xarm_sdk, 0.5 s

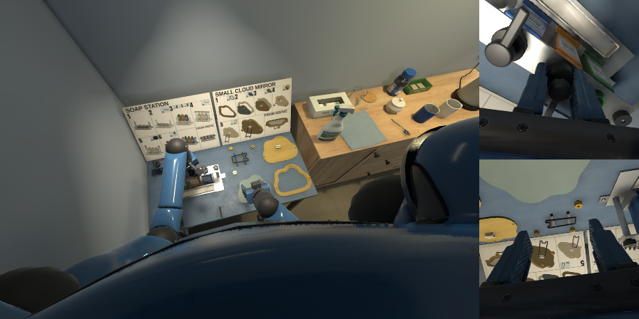R 351 -136 136, 63 3 -78, -5 100 0, 70. L 484 119 126, 0 0 -100, -45 89 0, 31. Base. Camera 91 -15 951, 44 -11 -89, -24 -97 0
right.set_servo_cartesian([351.1, -135.8, 135.8, -180.0, 39.0, -176.9])
right.set_gripper_position(633)
left.set_servo_cartesian([484.3, 119.5, 126.2, 179.9, -0.1, -153.0])
left.set_gripper_position(278)
base.move(0.0, 0.0, 0.0)

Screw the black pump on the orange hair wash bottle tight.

right.set_servo_cartesian([351.4, -135.8, 135.7, -180.0, 39.0, -176.9])
left.set_servo_cartesian([483.7, 119.4, 124.7, 179.8, -0.2, -195.7])
left.set_gripper_position(185)
